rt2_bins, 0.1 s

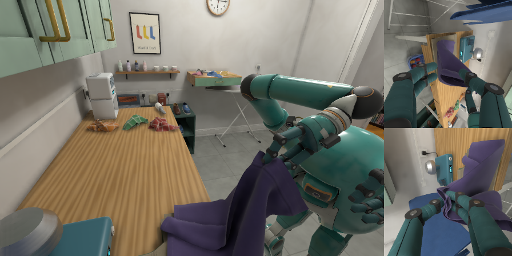R 510 34 1197, 82 -18 -54, -53 11 -84, 0, tips 0 -11 145, 12 4 147, -12 4 146. L 419 179 1168, 72 -27 -64, 60 -23 77, 41, tips 0 30 145, 12 -28 146, -12 -28 146. Base. Camera 817 233 1433, -42 -79 -44, -89 45 3

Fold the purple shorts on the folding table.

0 128 128 128 128 128 128 255 128 128 128 128 128 128 128 128 128 128 128 128 128 128 128 173 128 128 128 128 128 128 128 128 128 128 128 128
